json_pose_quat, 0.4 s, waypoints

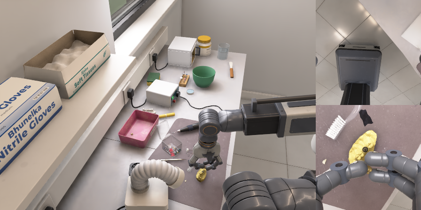R 449 -442 52, -8 -7 -99, -94 34 5, 0, tips 0 -10 129, 12 4 130, -12 8 131. L 666 -81 248, 0 0 -100, 0 -100 0, 126, tips 0 75 145, 12 -74 147, -12 -74 147. Camera 882 68 856, -35 -71 -61, -89 46 -3
{"right": {"position": [0.449, -0.442, 0.052], "rotation": [0.053, 0.575, -0.816, 0.007], "gripper": 0.000, "thumb": [0.000, -0.010, 0.129], "index": [0.012, 0.004, 0.130], "middle": [-0.012, 0.008, 0.131]}, "left": {"position": [0.666, -0.081, 0.248], "rotation": [0.001, -1.000, 0.000, -0.001], "gripper": 0.126, "thumb": [0.000, 0.075, 0.145], "index": [0.012, -0.074, 0.147], "middle": [-0.012, -0.074, 0.147]}}

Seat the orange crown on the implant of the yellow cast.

{"right": {"position": [0.448, -0.445, 0.047], "rotation": [0.041, 0.584, -0.811, 0.006], "thumb": [0.000, -0.008, 0.128], "middle": [-0.012, 0.005, 0.129]}}
